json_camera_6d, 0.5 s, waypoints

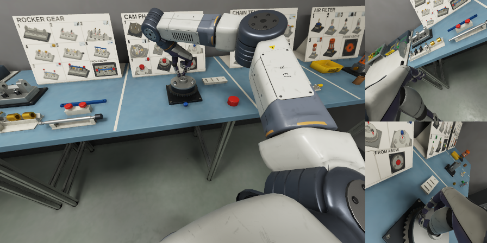R -4 -220 636, -1 70 72, 91 -30 30, 2, tips 15 34 124, 17 57 125, 6 44 63, -10 41 57, -22 41 51. L -522 140 170, 0 70 72, 51 62 -60, 96, tips 15 12 123, 21 -106 124, 4 -106 125, -13 -107 122, -28 -104 102. Base. Head -31 46. Camera 384, 0 -70 -72
{"right": {"position": [-0.004, -0.220, 0.636], "rotation": [-0.423, -0.652, 0.629, 0.906, -0.299, 0.300], "gripper": 0.002, "thumb": [0.015, 0.034, 0.124], "index": [0.017, 0.057, 0.125], "middle": [0.006, 0.044, 0.063], "ring": [-0.010, 0.041, 0.057], "little": [-0.022, 0.041, 0.051]}, "left": {"position": [-0.522, 0.140, 0.170], "rotation": [0.861, -0.365, 0.354, 0.509, 0.618, -0.600], "gripper": 0.096, "thumb": [0.015, 0.012, 0.123], "index": [0.021, -0.106, 0.124], "middle": [0.004, -0.106, 0.125], "ring": [-0.013, -0.107, 0.122], "little": [-0.028, -0.104, 0.102]}, "base": [0.000, 0.000, 0.000], "head": [-0.532, 0.801]}

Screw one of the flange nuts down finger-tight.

{"right": {"position": [-0.005, -0.219, 0.637], "rotation": [0.261, -0.689, 0.676, 0.965, 0.190, -0.179], "gripper": 0.000, "thumb": [0.018, 0.046, 0.121], "index": [0.018, 0.049, 0.122], "middle": [0.006, 0.045, 0.063], "ring": [-0.010, 0.043, 0.056], "little": [-0.022, 0.042, 0.051]}, "left": {"position": [-0.522, 0.140, 0.170], "rotation": [0.861, -0.366, 0.353, 0.508, 0.618, -0.600], "gripper": 0.096, "thumb": [0.015, 0.012, 0.123], "index": [0.021, -0.106, 0.124], "middle": [0.004, -0.106, 0.125], "ring": [-0.013, -0.107, 0.122], "little": [-0.028, -0.104, 0.102]}, "base": [0.000, 0.000, 0.000], "head": [-0.532, 0.801]}
